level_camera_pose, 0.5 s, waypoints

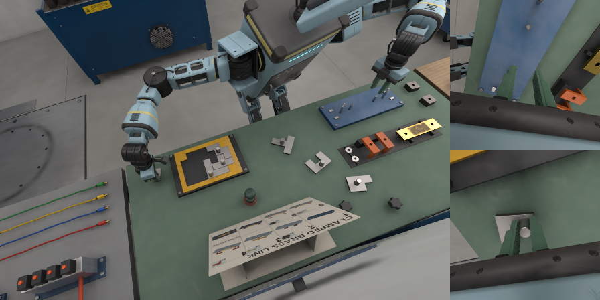R -394 869 397, 0 100 -1, 28 -1 -96, 17. L 575 748 707, 0 100 0, 51 0 -86, 28. Base. Camera 1754, -9 86 51, 99 10 0
R401717349500600499528499404017 L644687427500600500551500414028 B500500500

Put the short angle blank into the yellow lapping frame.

R402712349500600499528499404000
